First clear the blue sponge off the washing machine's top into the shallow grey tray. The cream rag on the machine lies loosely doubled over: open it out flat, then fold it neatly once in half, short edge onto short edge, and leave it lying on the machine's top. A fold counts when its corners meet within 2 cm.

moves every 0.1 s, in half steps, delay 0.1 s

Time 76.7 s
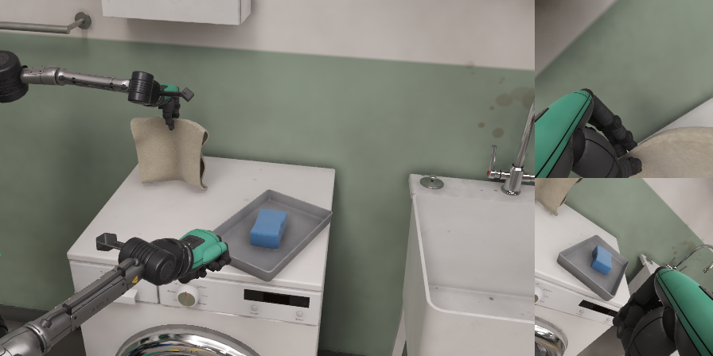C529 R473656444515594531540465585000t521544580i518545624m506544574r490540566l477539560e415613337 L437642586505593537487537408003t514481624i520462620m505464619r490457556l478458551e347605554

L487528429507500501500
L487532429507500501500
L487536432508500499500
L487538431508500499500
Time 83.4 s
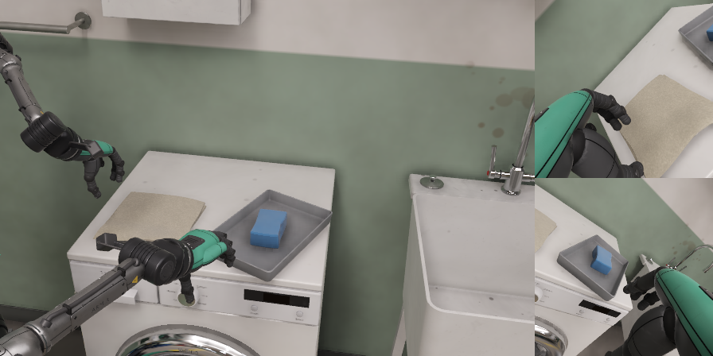C529 R473657444515594531540466585095t515491624i520601626m504603625r487599623l472593607e415613337 L412650514506599514460515410049t515485624i524422625m506421625r490460566l478461559e344584544

Rr500508499l501508497
Rl500503498
Rt500499500l500503498
Rl500502499
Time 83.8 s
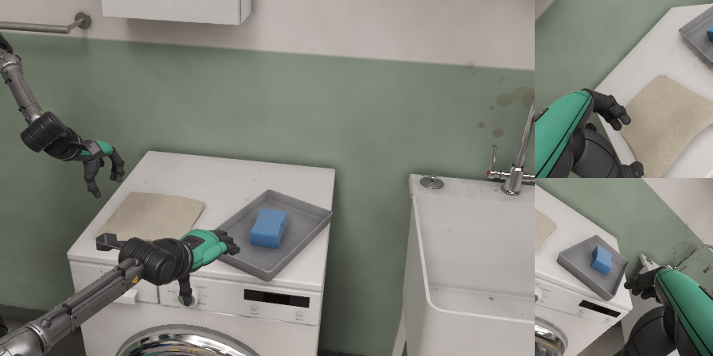C529 R473657444515594531540465585096t515488623i521605624m503606626r488607622l473601604e415613337 L412650514506599514460515410049t515485624i524422625m506421625r490460566l478461559e344584544

hold
hold
hold
hold
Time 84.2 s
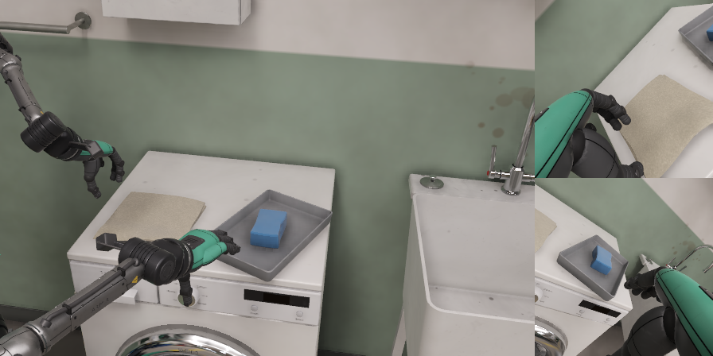C529 R473657444515594531540465585096t515488623i521605624m503606626r488607622l472604602e415613337 L412650514506599514460515410049t515485624i524422625m506421625r490460566l478461559e344584544

hold
hold
hold
hold
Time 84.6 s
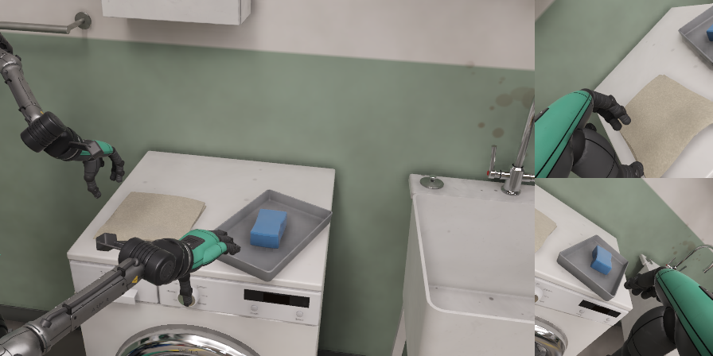C529 R473657444515594531540465585096t515488623i521605624m503606626r488607622l472604602e415613337 L412650514506599514460515410049t515485624i524422625m506421625r490460566l478461559e344584544

hold
hold
hold
hold
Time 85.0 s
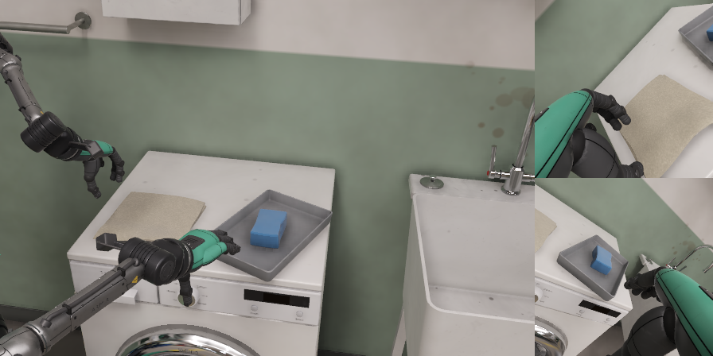C529 R473657444515594531540465585096t515488623i521605624m503606626r488607622l472604602e415613337 L412650514506599514460515410049t515485624i524422625m506421625r490460566l478461559e344584544

done
